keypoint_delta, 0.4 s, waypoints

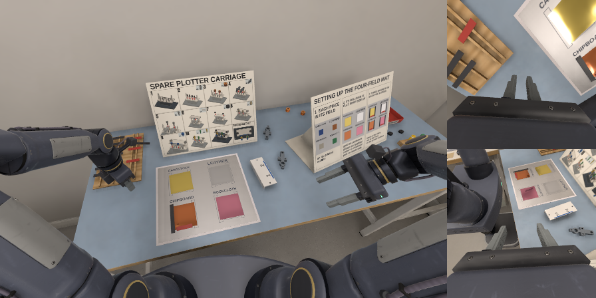R 288 494 261, -73 68 -4, -5 1 100, 65. L -332 605 343, 4 100 -1, 79 -4 -61, 20. Base. Head -3 50. Camera 664, 0 77 64, 100 0 0

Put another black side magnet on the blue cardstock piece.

R500500500 L415493554476501489507498514 B500500500
